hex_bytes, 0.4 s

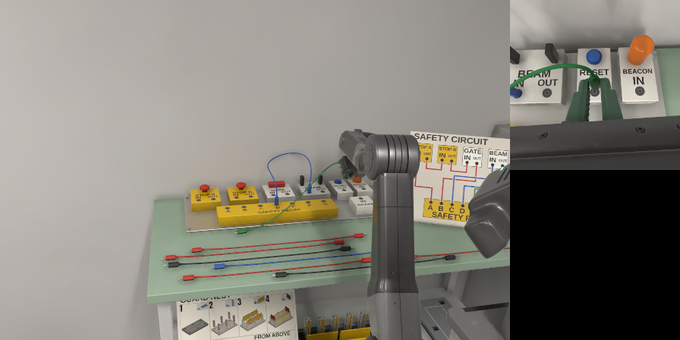R 337 625 1355, -12 73 67, 97 -4 22, 13. Base. Camera 1575, 1 41 91, 100 -2 0

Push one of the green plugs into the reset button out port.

7457F18F380B83D8A3FFF800800800
